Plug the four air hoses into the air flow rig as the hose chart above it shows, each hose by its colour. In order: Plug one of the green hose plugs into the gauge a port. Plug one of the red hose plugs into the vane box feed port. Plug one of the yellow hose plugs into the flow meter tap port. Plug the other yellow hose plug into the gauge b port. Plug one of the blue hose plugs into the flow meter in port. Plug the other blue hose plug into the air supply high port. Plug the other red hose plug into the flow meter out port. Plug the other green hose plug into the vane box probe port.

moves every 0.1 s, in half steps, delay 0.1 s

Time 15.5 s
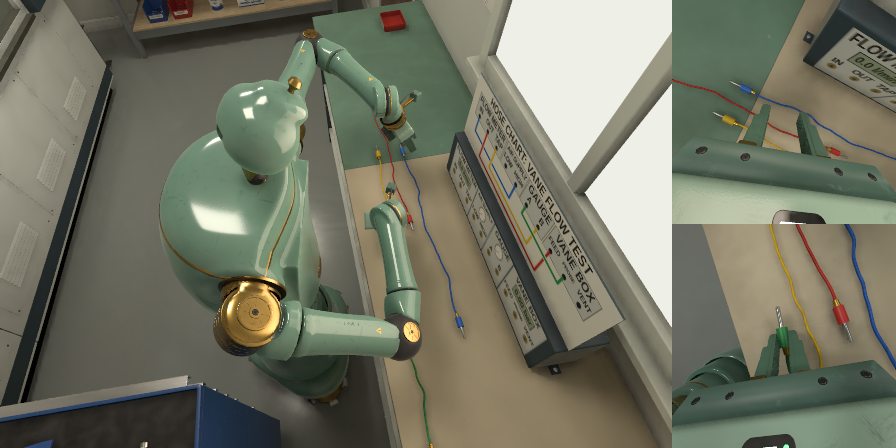C558 R519739402502588548600500496014e519692302 L541712454539591516539499408038e470654499

R539478476500538500500e502496483
R542480472500538500500
R545484470499540498500
R548486466499540498500
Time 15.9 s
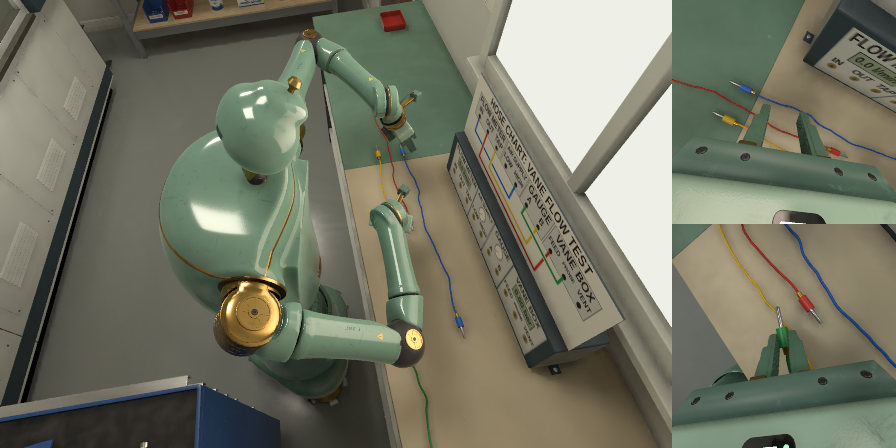C558 R528734396516588546595500468014e519691298 L541713454539591516539499408038e470654499

R549486465500538500500
R553488463500538500500
R555490462500538500500
R555492462499538498500
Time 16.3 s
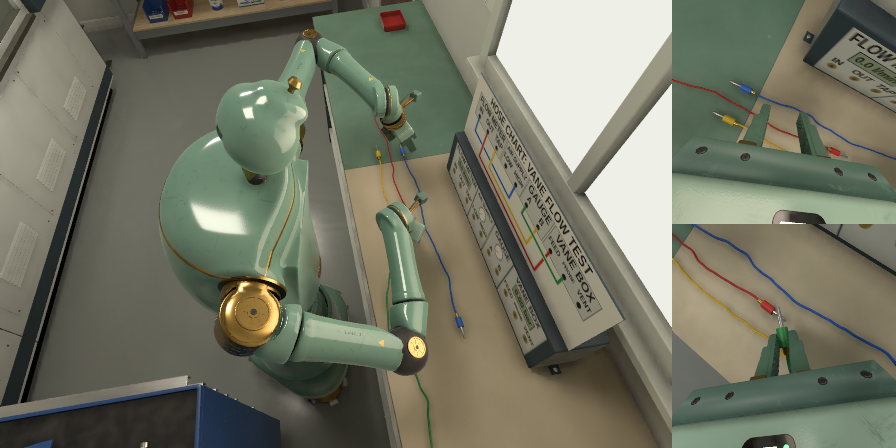C558 R537732389527588540584500445014e520690295 L541712454539591516539499408038e470654499

R557494463499538498500
R556498464500538500500
R555500462500538500500
R553500463500540500500
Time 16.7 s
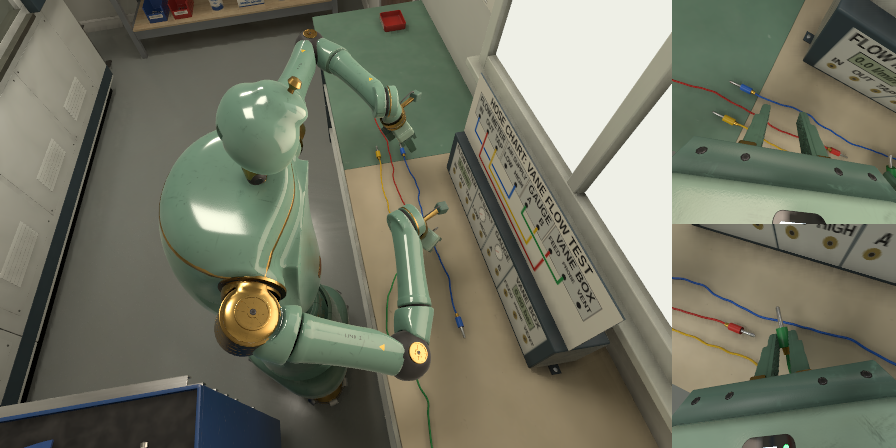C558 R549731381537588531565500424014e520688293 L541712454539591516539499408038e470654499

R552502466500540500500
R551504469499538498500
R548506471499538498500
R544506475500536500500
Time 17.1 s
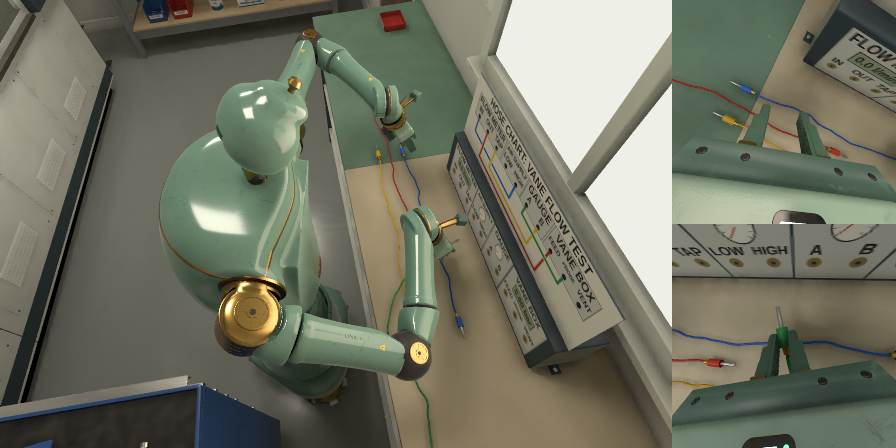C558 R560732374544588519540500408014e521687293 L541712454539591516539499408038e470654499

R538506478500532500500
R536508482499526498500
R533510489499514498500
R527512494
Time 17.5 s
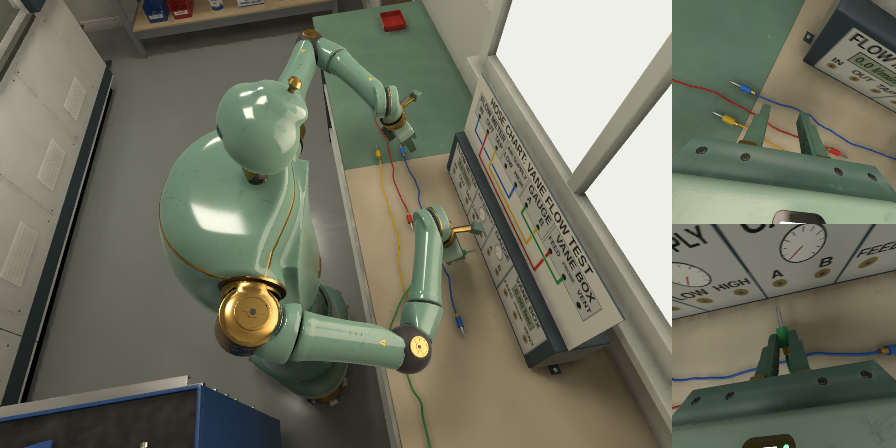C558 R570734369548588507516499401014e521687297 L541712454539591516539499408038e470654499

R517508497
R508504498
hold
hold
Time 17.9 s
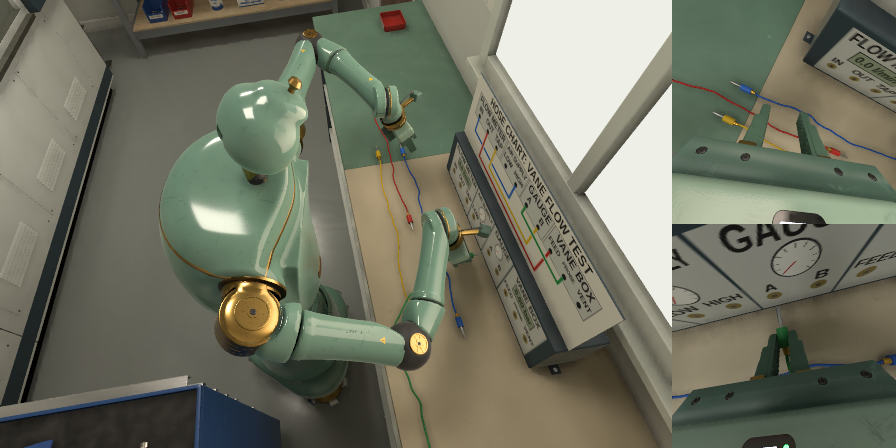C558 R573735368548587507515499401014e521688298 L541712454539591516539499408038e470654499

hold
R511498503
R522498506501500502500
R525498507
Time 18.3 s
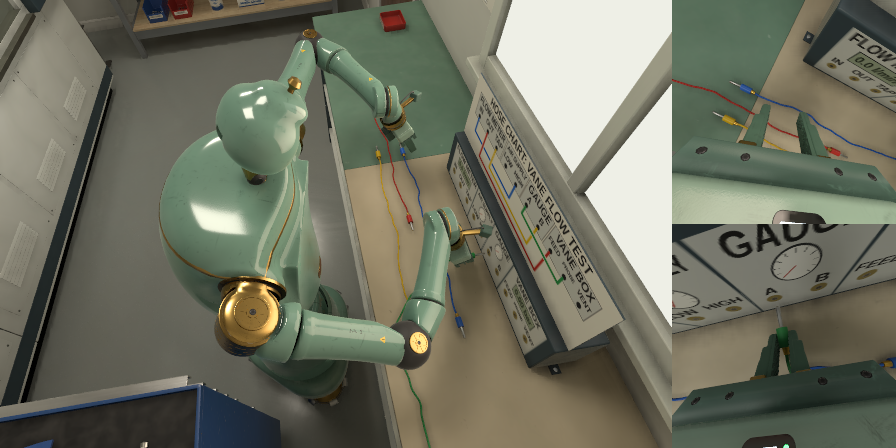C558 R575735368548588506515499401014e521688298 L541712454539591516539499408038e470654499

R524500505500500500500
R524498502
R527498503
R531498503
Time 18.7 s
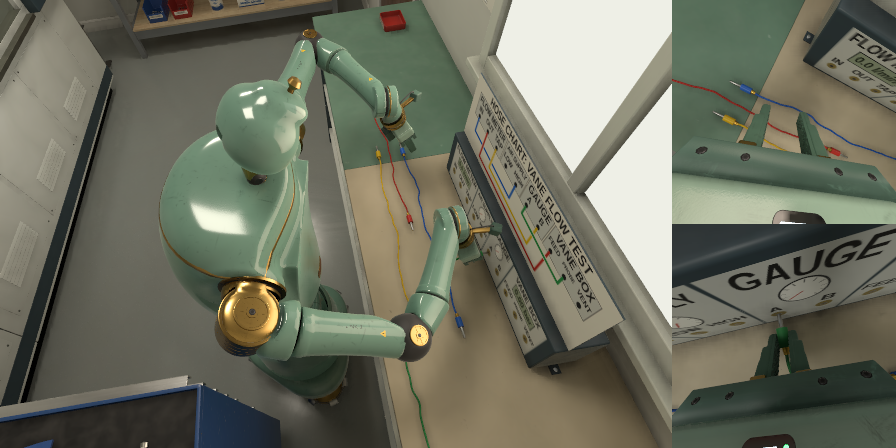C558 R580735370547588507515499401014e522686301 L541712454539591516539499408038e470654499

R534498504
R534498504
R526498501
R516498500
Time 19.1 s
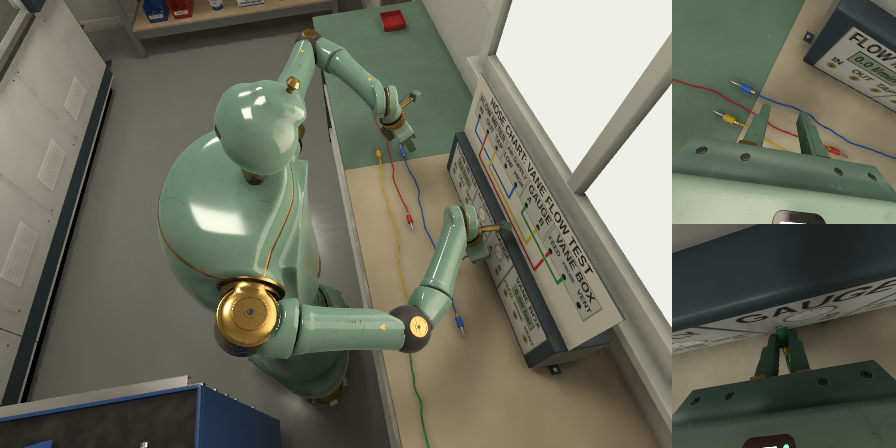C558 R584735370545589506516499401014e522685305 L541712454539591516539499408038e470654499

R513498499
R504498500
R499498498
R497498499
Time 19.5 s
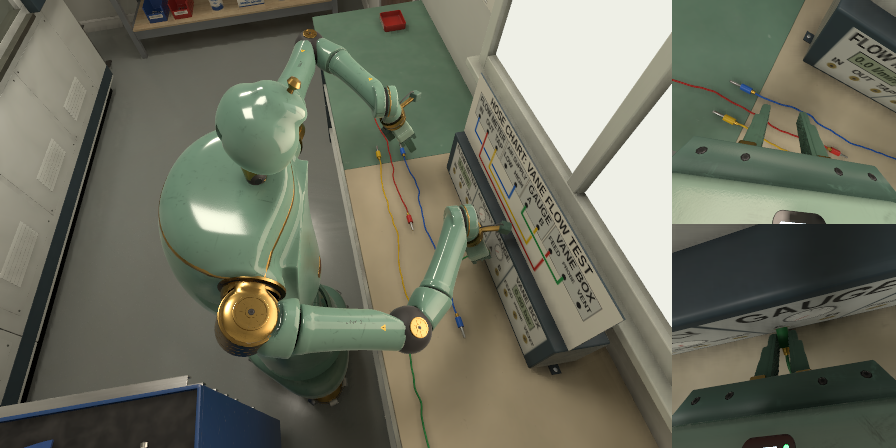C558 R584735370546588507516499401014e522685305 L541713455539591516539499408038e470654499

R497498499
hold
hold
R497498499500500500524 L500500491500508500500
R496494497 L499502482499518498500
